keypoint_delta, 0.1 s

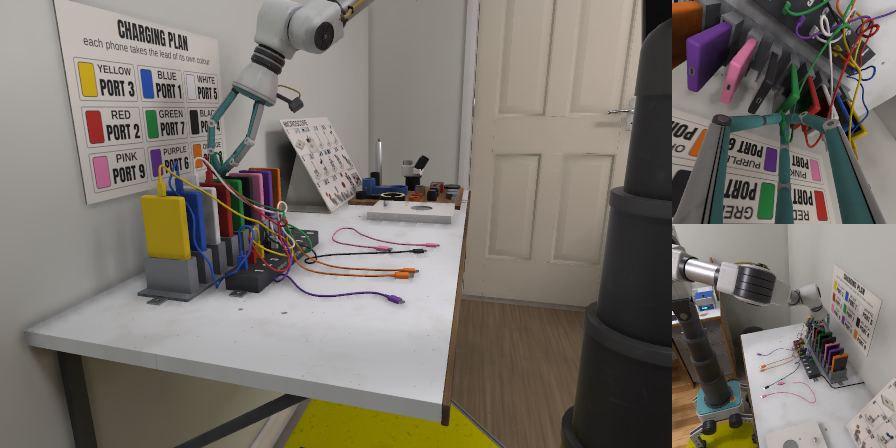R -221 102 842, -44 89 -9, -22 -20 -95, 0, tips 0 -10 195, 3 3 200, -3 3 200. Base. Camera 286, 0 25 97, 100 2 0

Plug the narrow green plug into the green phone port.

R500502499515516570484486432t500532485i453472465m549471464 B500500500
